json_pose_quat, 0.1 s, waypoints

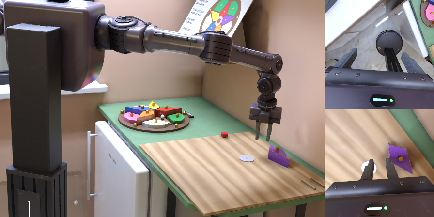R 315 -689 89, 10 1 -99, -2 -100 -1, 28. L 357 215 415, 0 0 -100, 0 -100 0, 110. Base. Camera -1447 -763 755, 92 24 -32, 27 -96 5
{"right": {"position": [0.315, -0.689, 0.089], "rotation": [0.003, -0.999, 0.009, -0.052], "gripper": 0.028}, "left": {"position": [0.357, 0.215, 0.415], "rotation": [0.000, -1.000, 0.000, 0.001], "gripper": 0.110}, "base": [0.000, 0.000, 0.000]}

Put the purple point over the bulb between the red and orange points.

{"right": {"position": [0.313, -0.715, 0.087], "rotation": [-0.002, -0.998, 0.018, -0.058]}, "left": {"position": [0.358, 0.217, 0.415]}}
